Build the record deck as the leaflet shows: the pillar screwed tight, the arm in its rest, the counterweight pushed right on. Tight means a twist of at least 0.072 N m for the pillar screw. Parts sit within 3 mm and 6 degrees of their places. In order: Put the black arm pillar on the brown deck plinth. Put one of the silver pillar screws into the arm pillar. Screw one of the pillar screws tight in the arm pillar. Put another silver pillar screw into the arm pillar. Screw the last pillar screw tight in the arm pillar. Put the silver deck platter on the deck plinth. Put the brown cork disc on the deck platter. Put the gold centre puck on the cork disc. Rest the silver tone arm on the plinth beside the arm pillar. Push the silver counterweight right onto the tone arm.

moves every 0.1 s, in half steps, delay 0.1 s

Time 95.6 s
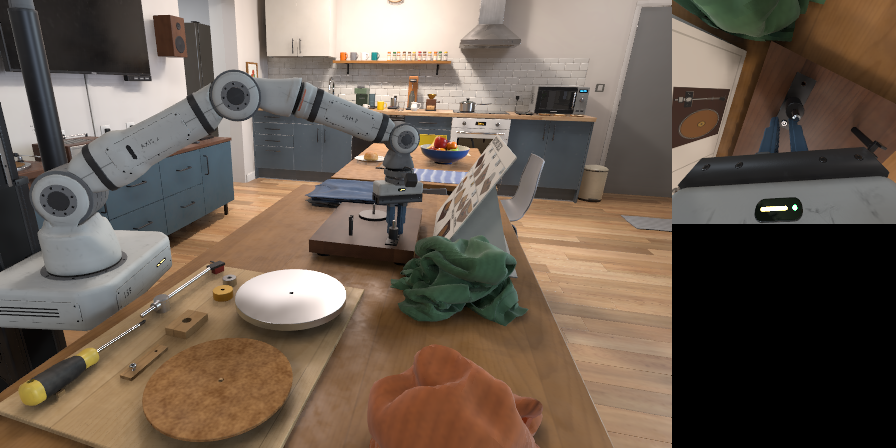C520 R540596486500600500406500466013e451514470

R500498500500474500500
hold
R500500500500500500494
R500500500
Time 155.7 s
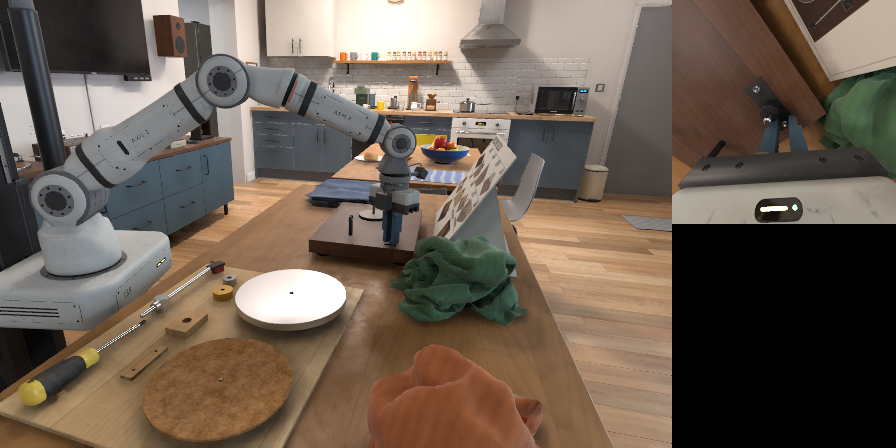C520 R536596472500600500575500433013e448508463

R500500500500390500500
R500500500500390500500
R500500500500390500500
R500500500500398500500
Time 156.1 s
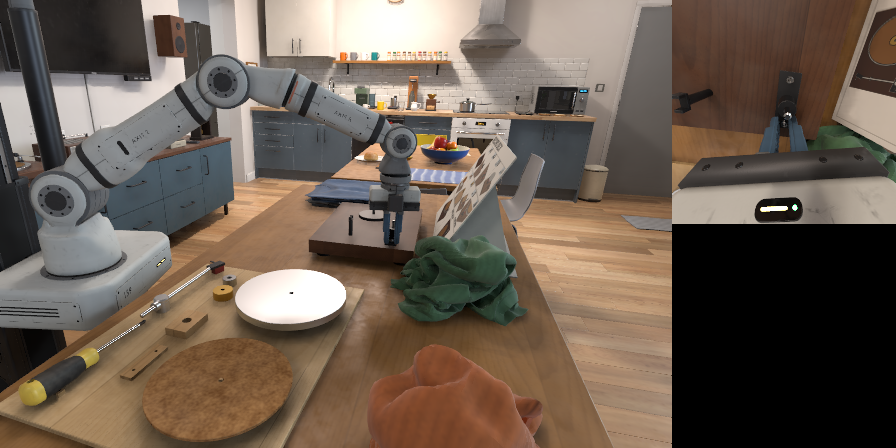C520 R536596471500600500600500505013e448508463

R500500500500434500500
R498500501500474500487
R498500501
hold
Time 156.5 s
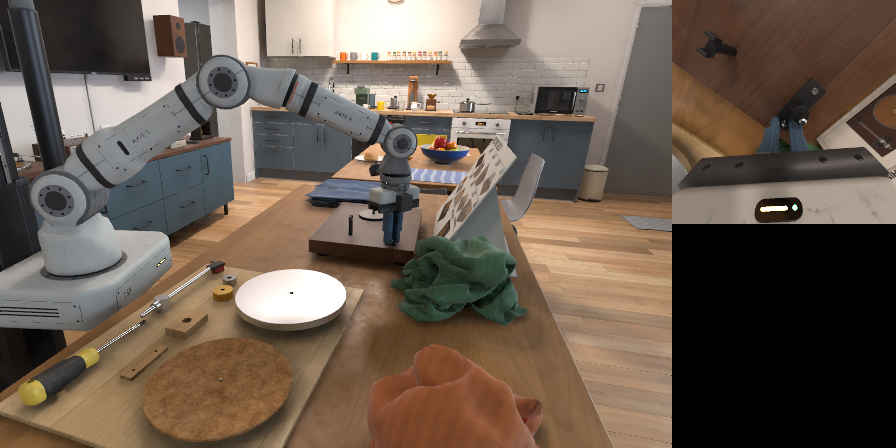C520 R536596471500600500585500552013e448508463

hold
hold
hold
R500500500500524500500
R500500500500566500500
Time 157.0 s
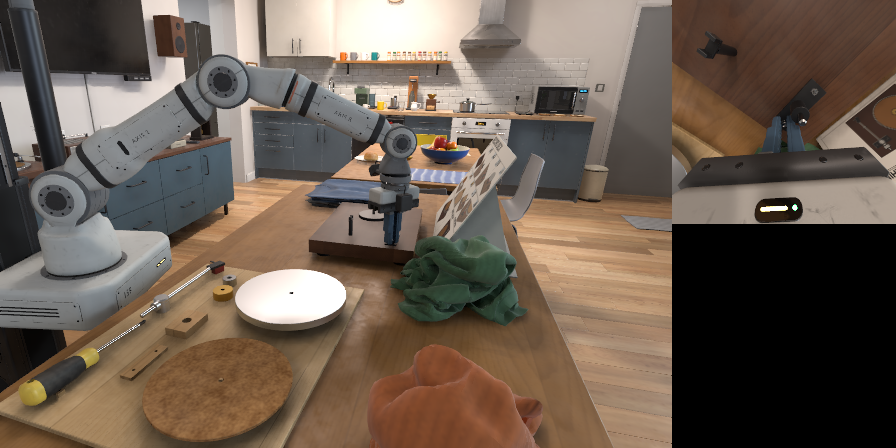C520 R536596472500600500586500552008e448508463

R500500500500596500500
R500500500500608500500
R500500500500610500500
R500500500500610500500
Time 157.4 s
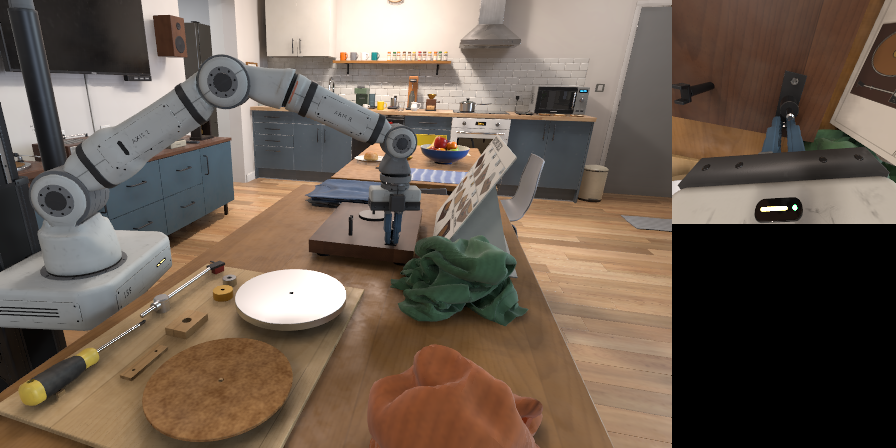C520 R536596472500600500600500495008e448508463

R500500500500608500500
R500500500500486500500
hold
hold
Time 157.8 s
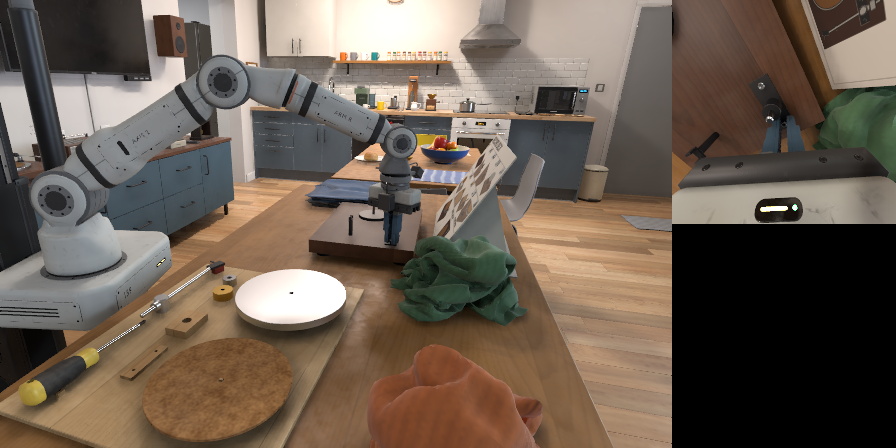C520 R537596472500600500586500448008e448508463

hold
hold
R500500500500500500514
R500500500500500500505
hold
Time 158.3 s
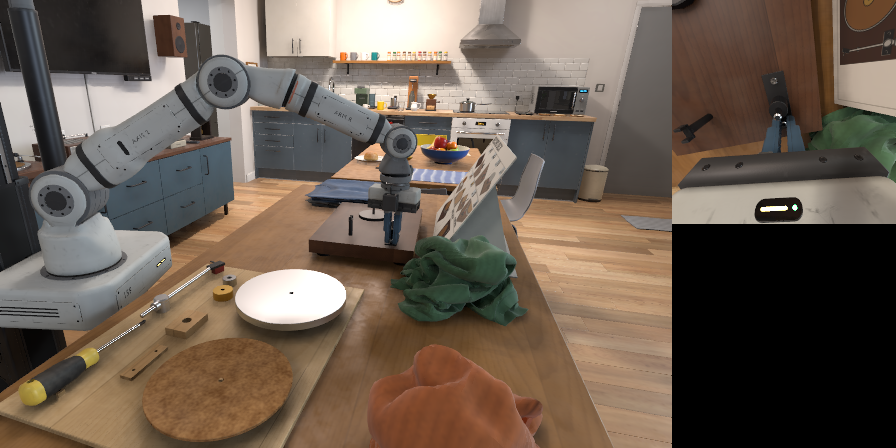C520 R536596472500600500593500463008e448508463

hold
hold
R500498500
R500498500500498500500
